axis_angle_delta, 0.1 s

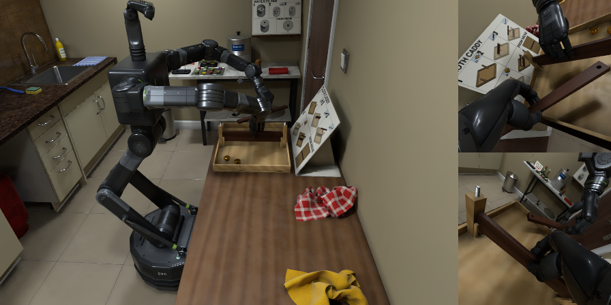R 484 58 80, -4 3 -100, -15 99 4, 4, tips 16 35 124, 23 54 125, 5 54 125, -12 51 121, -26 50 108. L 528 246 112, 0 -1 -100, -65 76 -1, 18, tips 15 -33 123, 24 -66 125, 6 -67 126, -10 -43 56, -22 -42 51. Base. Camera 540 -1289 833, -11 84 -54, 99 11 -4

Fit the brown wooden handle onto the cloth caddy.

right position: -0.1 0.0 -0.5; gripper: 0.0; thumb: 0.1 2.8 -1.2; index: -0.4 -1.9 -1.0; middle: 0.0 -0.3 -0.1; ring: 0.1 -0.4 -0.2; little: 0.0 0.0 0.0
left position: 0.0 0.0 0.0; gripper: 0.4; thumb: 0.3 -2.6 -1.1; index: -0.2 1.4 -0.4; middle: 0.0 1.3 -0.5; ring: 0.0 0.0 0.0; little: 0.0 0.0 0.0
